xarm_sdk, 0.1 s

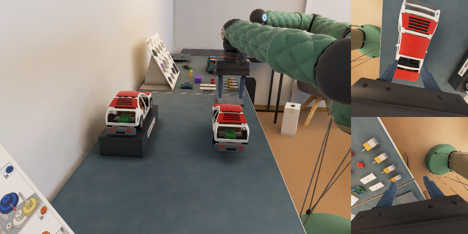R 524 -349 1029, 0 14 -99, -100 3 0, 71. L 547 311 1020, 0 0 -100, 98 22 0, 60. Camera 419 1312 1336, 29 -88 -38, -95 -32 1
right.set_servo_cartesian([523.9, -349.4, 1029.0, 179.8, 8.1, -91.8])
right.set_gripper_position(547)
left.set_servo_cartesian([547.3, 310.9, 1019.7, -179.8, -0.2, 102.7])
left.set_gripper_position(464)

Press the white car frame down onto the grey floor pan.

right.set_servo_cartesian([524.3, -349.4, 1028.8, 179.8, 8.0, -91.8])
left.set_servo_cartesian([548.4, 310.3, 1010.6, -179.8, -0.1, 102.7])
left.set_gripper_position(487)
